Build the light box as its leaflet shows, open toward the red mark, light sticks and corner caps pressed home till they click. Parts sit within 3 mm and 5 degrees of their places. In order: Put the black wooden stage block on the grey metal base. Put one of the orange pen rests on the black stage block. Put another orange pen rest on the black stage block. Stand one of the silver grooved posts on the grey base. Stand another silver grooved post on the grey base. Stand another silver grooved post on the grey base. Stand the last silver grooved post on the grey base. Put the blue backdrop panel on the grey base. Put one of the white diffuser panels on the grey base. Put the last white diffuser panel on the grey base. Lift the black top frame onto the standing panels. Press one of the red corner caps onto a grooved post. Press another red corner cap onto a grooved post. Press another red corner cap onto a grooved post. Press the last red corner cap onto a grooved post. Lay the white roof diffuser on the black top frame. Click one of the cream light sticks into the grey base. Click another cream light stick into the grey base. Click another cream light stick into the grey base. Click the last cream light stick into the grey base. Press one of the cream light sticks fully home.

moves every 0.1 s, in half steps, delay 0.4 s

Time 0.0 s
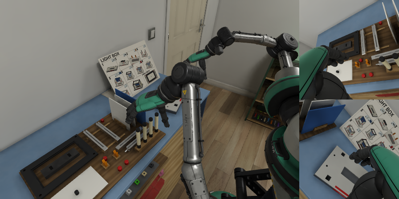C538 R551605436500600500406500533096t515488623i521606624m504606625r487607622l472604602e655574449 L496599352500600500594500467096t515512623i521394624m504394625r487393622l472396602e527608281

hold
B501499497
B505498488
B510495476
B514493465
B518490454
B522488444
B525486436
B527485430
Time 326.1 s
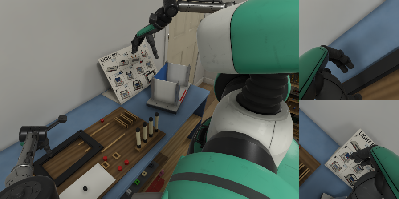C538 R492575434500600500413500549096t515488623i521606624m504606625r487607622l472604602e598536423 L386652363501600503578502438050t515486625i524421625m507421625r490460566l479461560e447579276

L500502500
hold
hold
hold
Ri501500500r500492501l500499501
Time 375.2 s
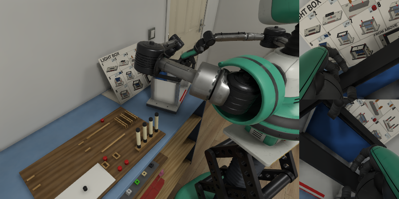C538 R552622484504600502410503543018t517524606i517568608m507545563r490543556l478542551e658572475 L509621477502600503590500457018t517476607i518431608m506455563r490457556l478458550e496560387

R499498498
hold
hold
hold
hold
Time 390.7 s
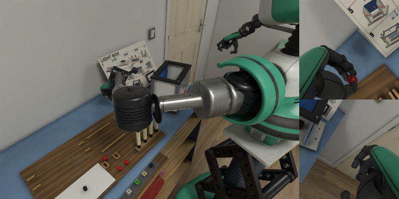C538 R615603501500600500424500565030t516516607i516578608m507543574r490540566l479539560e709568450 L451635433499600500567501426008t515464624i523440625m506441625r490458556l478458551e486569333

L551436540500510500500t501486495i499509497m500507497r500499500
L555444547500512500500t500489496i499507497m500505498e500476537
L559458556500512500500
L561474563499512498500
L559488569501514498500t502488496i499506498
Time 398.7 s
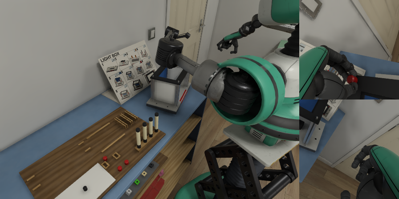C538 R615603501500600500424500565030t516516607i516578608m507543574r490540566l479539560e709568450 L527617515500600500517500401008t515464624i524441625m506441625r490457556l478458551e516564407

L500504500
L500504500
L500506500
Lt501486495i498508497
L500508500t501484494i498509496m500506497
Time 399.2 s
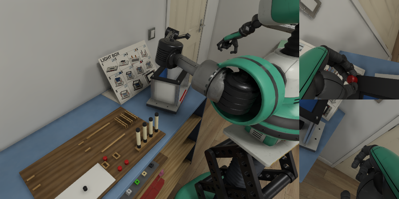C538 R614603501500600500424500565030t516516607i516578608m507543574r490540566l479539560e709568450 L527618515500600500517500401008t515464624i524441625m506441625r490457556l478458551e515564407

L500510500t501483494i498510496m500508497
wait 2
Lm500508496
hold
L500506500
L498504499
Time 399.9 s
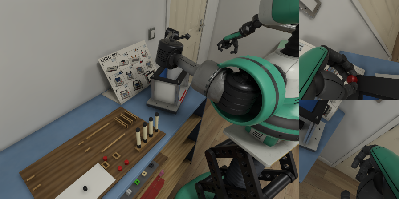C538 R615603500500600500424500565030t516516607i516578608m507543574r490540566l479539560e709568450 L527619515500600500517500402008t515464624i524441625m505441625r490457556l478458551e516565408

L500502500
L500500500
L500498500
L500496500
hold
L500494500
hold
hold
L500492500
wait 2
L501494498
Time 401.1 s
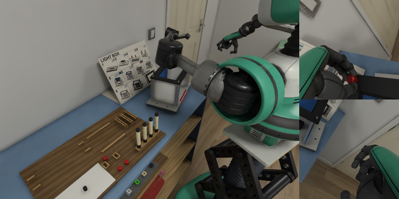C538 R614603501500600500424500565030t516516607i516578608m507543574r490540566l479539560e709568450 L527618515500600500517500401008t515464624i524441625m505441625r490457556l478458551e515565408

hold
L500494500
hold
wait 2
L501498498
hold
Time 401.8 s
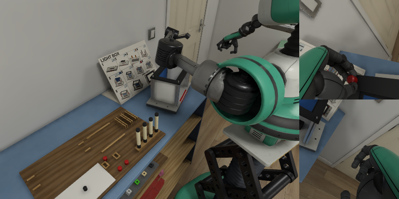C538 R614603501500600500424500565030t516516607i516578608m507543574r490540566l479539560e709568450 L527618515500600500517500401008t515464624i524441625m505441625r490457556l478458551e515564407

L501500498
L501502498
hold
L501500498
hold
L501502498
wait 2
Lt501491497i498505498m500504498
L500502500t500501500i500501500m500501500
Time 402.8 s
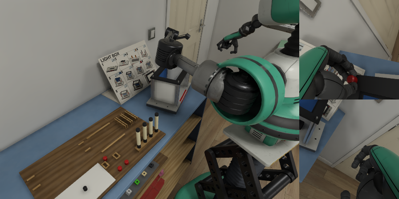C538 R615603501500600500424500565030t516516607i516578608m507543574r490540566l479539560e709568450 L527619515500600500517500401008t515464624i524441625m505441625r490457556l478458551e515565407

Li500499500m500499500
Lt500502500i500499500m500498500
Lt500502500i500498500m500498500
Lt500503500i500498500m500497500
Lt500512500i500491500m500491500r500502503l500502503
Lt500515500i500491500m501490500r500503504l500501503
Lt500515500i500495500m501495500r500500505l501502506
Lt500511500r500501504l501501503
Lt501506501r500500502
Lr500500502l500500502
Lt501501501r500500502
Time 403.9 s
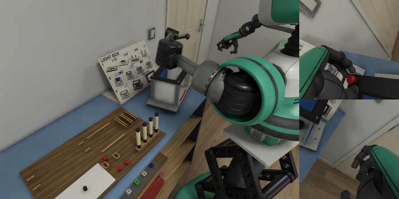C538 R615603501500600500424500565030t516516607i516578608m507543574r490540566l479539560e709568450 L527619515500600500517500401027t515473624i524431625m506431625r490459559l478459553e515565407

Lt501499501r500501503
Lt501498501r500500502l500500502
L500500500t501498500r500500502
Lt500497500
L502494501t500497500
L502484501t500496500
L500476500
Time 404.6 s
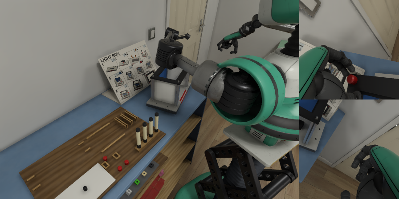C538 R615603501500600500424500565030t516516607i516578608m507543574r490540566l479539560e709568450 L527619515500600500517500401036t515481625i524430625m506430625r490460565l478460559e515565408

L499472498
L496472493
L488474484500498500500
L477480464500492500500e465476469
L465488442500486500500
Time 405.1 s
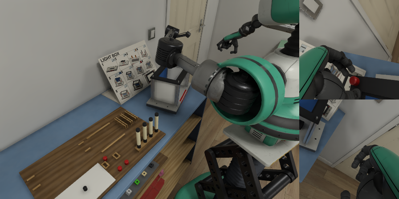C538 R615603501500600500424500565030t516516607i516578608m507543574r490540566l479539560e709568450 L527615515500600500517500401032t515477625i524430625m506430625r490460566l478460559e515564407

L457494425500484500500
L453496416500482500500
L453498416499482498500
L455500418498482499500e455486431
L455500418498482499500
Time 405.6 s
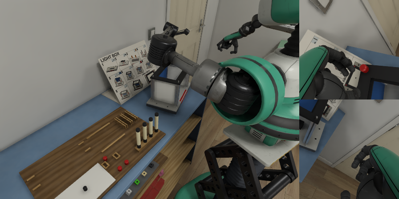C538 R615603501500600500424500565030t516516607i516578608m507543574r490540566l479539560e709568450 L521610506499600501524501403032t515477625i524430625m506430625r490460566l478460559e508559401

L453496416498482499500
L452500413498480499500
L452502413498480499500e473500421
L451502415498482499500
L449498417498482499500
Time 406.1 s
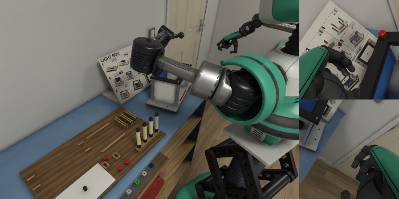C538 R615603501500600500424500565030t516516607i516578608m507543574r490540566l479539560e709567450 L509610484500600501540501408032t515477625i524430625m506430625r490460566l478460559e494555381

L449496417498482499500
L451500417498482499500
L451500415498482499500e496510420
L451500415498482501500
L451502415498480501500
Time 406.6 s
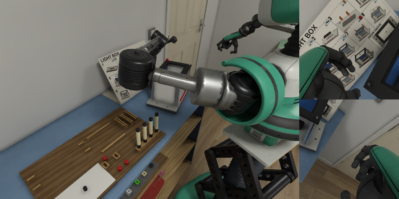C538 R614603501500600500424500565030t516516607i516578608m507543574r490540566l479539560e709568450 L496609461500600501556501417032t515477625i524430625m506430625r490460566l478460559e486557360

L453510416498480499500
L457518419500482500500
L458528420498482499500
L462532421498482499500
L462534421498482499500
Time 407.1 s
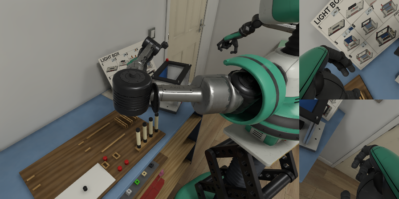C538 R615603501500600500424500565030t516516607i516578608m507543574r490540566l479539560e709568450 L483610439500600501569501428032t515477625i524430625m506430625r490460566l478460559e485561338

L462534421500482500500
L463534419500482500500e537534436
L461534418498482499500
L457534417498482499500
L457532417500482500500
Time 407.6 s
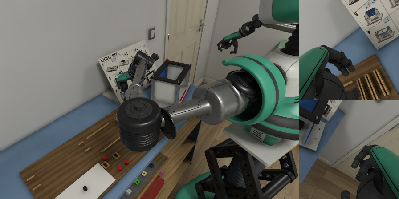C538 R614603501500600500424500565030t516516607i516578608m507543574r490540566l479539560e709568450 L472618417500600501580500441032t515477625i524430625m506430625r490460566l478460559e490569318

L461532418499482502500e546522449
L465532419499482502500
L466534424500484500500
L468540424498488499500
L474546424500492500500e548514464
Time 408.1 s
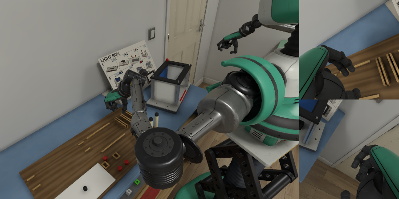C538 R614603501500600500424500565030t516516607i516578608m507543574r490540566l479539560e709568450 L461627395500600501589500455032t515477625i524430625m506430625r490460566l478460559e501576301

L478552423
L480554424
L484554431
L485550442e527506485
Re500498500 L488544461
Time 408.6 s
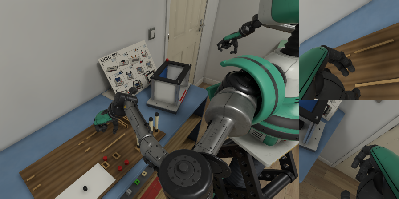C538 R614603501500600500424500565030t516516607i516578608m507543574r490540566l479539560e709568450 L453638374500600501594500465032t515477625i524430625m506430625r490460566l478460559e513581290

L495538480e504508501
L498528493
L501526498
L502516501
L502510501
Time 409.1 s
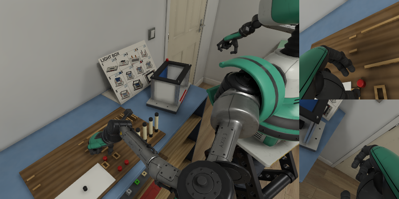C538 R615603501500600500424500565030t516516607i516578608m507543574r490540566l479539560e709568450 L449651359500600501594500465032t515477625i524430625m506430625r490460566l478460559e522582285

hold
hold
hold
L499500502
L499502502
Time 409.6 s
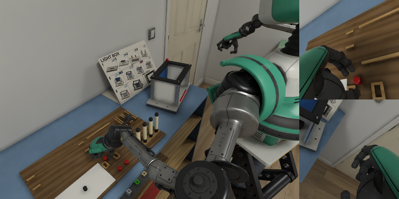C538 R614603501500600500424500565030t516516607i516578608m507543574r490540566l479539560e709568450 L449656359500600501594500465032t515477625i524430625m506430625r490460566l478460559e521583285

L499506502
L499510502
L499510504
L497510503
L500510500
L501510498
L500508500
